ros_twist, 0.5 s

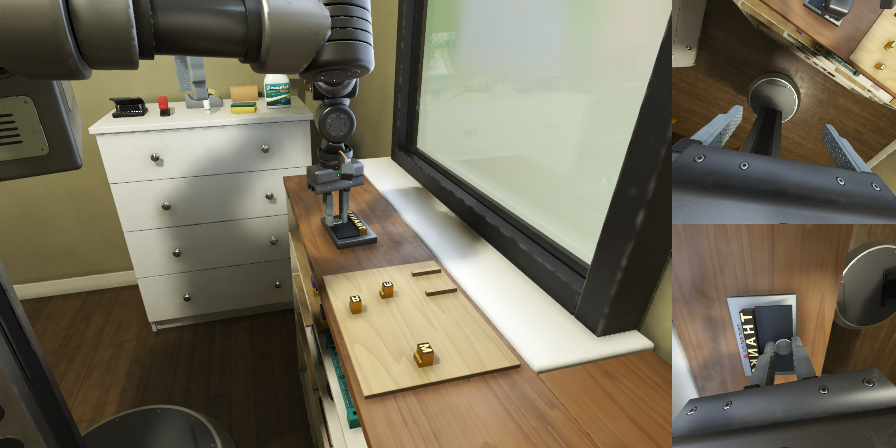R 556 -104 42, 0 -1 -100, -100 3 0, 23. L 315 -35 323, 0 0 -100, 0 -100 0, 110. Camera 172 -784 424, 44 78 -45, 87 -50 -2

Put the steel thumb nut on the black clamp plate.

right_twist: {linear: {x: 0.002, y: -0.003, z: 0.000}, angular: {x: 0.00, y: 0.00, z: -2.22}}
right_gripper: {position: 0.014}
left_twist: {linear: {x: 0.000, y: 0.000, z: 0.000}, angular: {x: 0.00, y: 0.00, z: 0.00}}
left_gripper: {position: 0.110}
